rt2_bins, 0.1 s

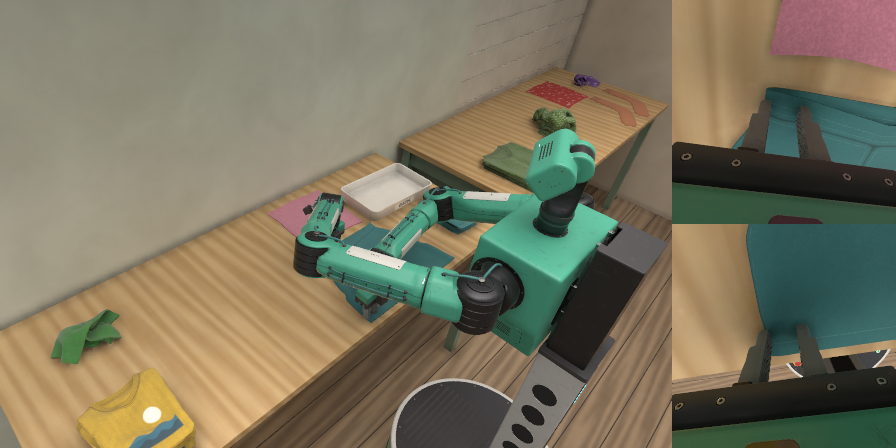R 385 204 814, 0 -1 -100, 0 -100 1, 27. L 669 118 815, 0 0 -100, 0 -100 0, 27. Base. Camera -201 1029 1946, 53 -58 -62, -70 -71 6

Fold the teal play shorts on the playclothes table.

0 128 128 128 128 128 128 200 128 127 128 128 128 128 199 128 128 128
